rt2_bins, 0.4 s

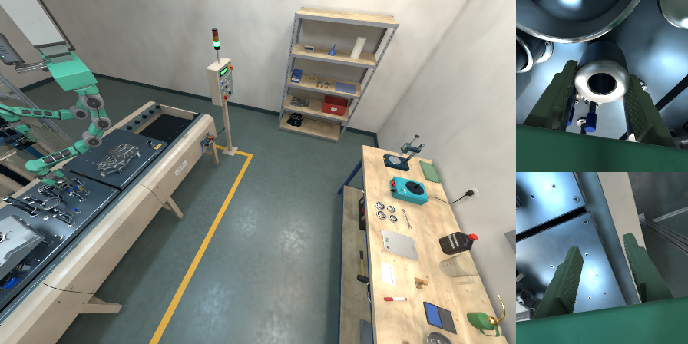R 515 -167 324, 14 5 -99, 34 -94 0, 50. L 519 234 92, -6 10 -99, -84 -55 0, 57. Base. Camera -7 1861 1299, -46 -43 -78, -71 70 3

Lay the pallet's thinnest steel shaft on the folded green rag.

0 128 128 128 128 128 128 132 125 127 184 128 128 128 138 128 128 128
